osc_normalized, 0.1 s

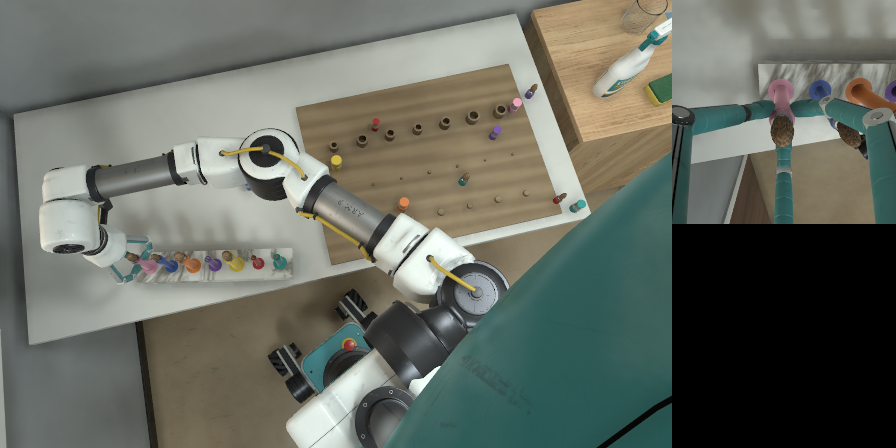R 528 223 122, -1 -1 -100, -92 -40 1, 14, tips 0 -15 198, 11 6 198, -11 6 197. Base. Camera 91 1 1212, 20 -16 -97, -62 -79 0

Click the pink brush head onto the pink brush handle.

[-0.003, 0.002, 0.015, 0.000, 0.000, 0.000, 0.64, 0.000, 0.000, 0.000, 0.000, 0.000, 0.000, 0.000, 0.000, 0.000, 0.000, 0.000, 0.000]
